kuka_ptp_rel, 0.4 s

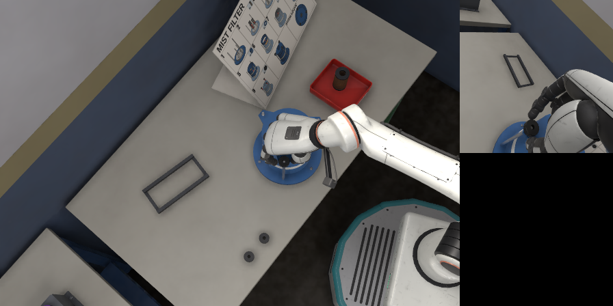R joints 17 -11 109 1 55 -41, 562 -86 1054, 0 0 -100, 100 3 0, 15, tips 13 41 176, 31 92 178, 9 63 99, -14 59 87, -30 57 79. Torso joints 390. Camera 474 298 2308, 18 -27 -95, -95 -29 -9

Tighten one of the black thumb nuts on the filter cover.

GRIP(0.0)
SET_thumb({thumb_x 3.1, thumb_y 13.8, thumb_z -0.8})
SET_index({index_x -0.9, index_y -14.3, index_z -1.7})
